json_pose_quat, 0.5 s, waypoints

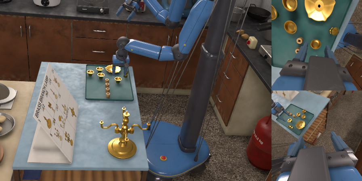R 417 -363 264, 55 50 -67, 67 -74 0, 94. L 452 58 73, 1 -17 -99, -100 -10 1, 59. Base. Camera 640 1757 1126, -15 -81 -56, -99 10 12
{"right": {"position": [0.417, -0.363, 0.264], "rotation": [0.146, -0.852, -0.329, -0.381], "gripper": 0.094}, "left": {"position": [0.452, 0.058, 0.073], "rotation": [0.061, 0.738, -0.669, 0.061], "gripper": 0.059}, "base": [0.000, 0.000, 0.000]}

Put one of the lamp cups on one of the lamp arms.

{"left": {"position": [0.454, 0.056, 0.036], "rotation": [0.058, 0.738, -0.670, 0.067], "gripper": 0.051}}
